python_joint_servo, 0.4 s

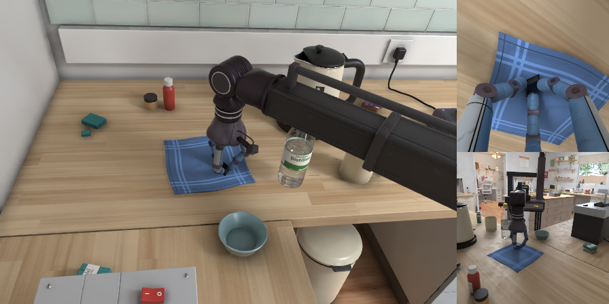R joints -1 179 183 0 -90 -45, 852 15 19, 0 0 -100, 70 71 0, 17, tips 0 -19 147, 13 8 145, -13 8 145. Torso joints 645. Camera 484 544 623, 42 -63 -66, -79 -61 7
arm.servo_j([-0.017, 0.179, 0.183, 0.002, -1.572, -0.777])
arm.gripper.move(0.017)
arm.move_thumb(0.000, -0.019, 0.147)
arm.move_index(0.013, 0.008, 0.145)
arm.move_middle(-0.013, 0.008, 0.145)
torso.move(0.645)

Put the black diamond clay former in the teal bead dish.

arm.gripper.move(0.002)
arm.move_thumb(0.000, -0.007, 0.141)
arm.move_index(0.007, 0.000, 0.141)
arm.move_middle(-0.006, 0.000, 0.141)
torso.move(0.675)
